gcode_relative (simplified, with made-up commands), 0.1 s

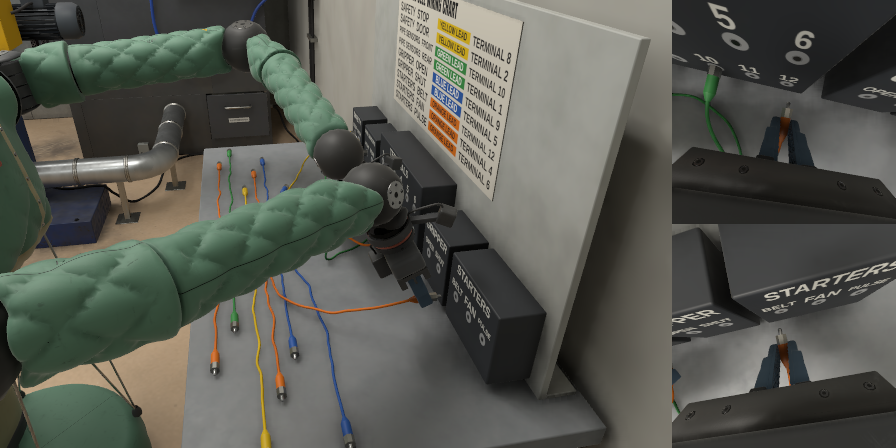R 910 -320 82, 43 5 -90, 9 -100 -1, 13. L 884 -112 55, 44 5 -90, 10 -99 0, 13. Base. Camera 716 -966 600, 7 86 -51, 100 -9 0

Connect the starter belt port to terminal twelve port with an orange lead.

T1 G91 G1 X-0.3 Y1.0 Z0.0 A0.0 B0.0 C0.0 S0.0
T2 G91 G1 X-0.1 Y0.7 Z-0.1 A0.0 B0.0 C0.0 S0.0
